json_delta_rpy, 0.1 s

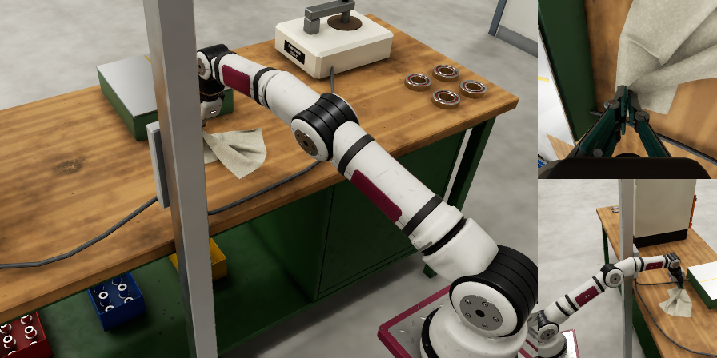R 442 -792 972, 7 -36 -93, -2 93 -36, 2. Camera 891 239 1775, -41 -63 -66, -85 53 3

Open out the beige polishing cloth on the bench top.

{"arm": {"position": {"x": -0.7, "y": -3.1, "z": -3.4}, "rotation": {"roll": -0.4, "pitch": -0.6, "yaw": -1.0}, "grip": 0.03}}
